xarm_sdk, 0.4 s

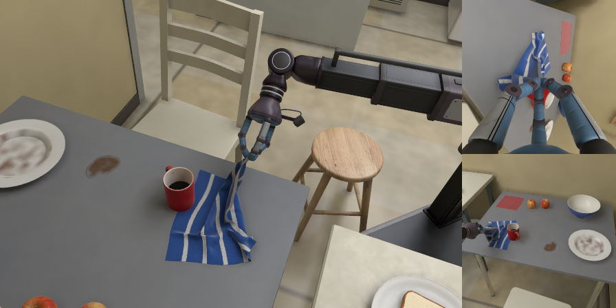R 722 -288 142, 56 57 -60, 75 -5 66, 0, tips 0 -4 148, 3 6 149, -10 6 147. Camera 1090 312 897, -31 -60 -73, -91 41 5
arm.set_servo_cartesian([721.6, -287.7, 141.6, 132.5, -27.1, 112.8])
arm.set_gripper_position(0)
arm.move_thumb(0.0, -3.5, 147.8)
arm.move_index(3.3, 5.8, 148.8)
arm.move_middle(-10.0, 5.7, 147.2)

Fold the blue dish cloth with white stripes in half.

arm.set_servo_cartesian([666.5, -236.0, 121.1, 133.5, -6.1, 130.5])
arm.set_gripper_position(136)
arm.move_thumb(0.0, 17.3, 134.4)
arm.move_index(-21.8, -12.8, 127.8)
arm.move_middle(13.4, -7.9, 130.3)
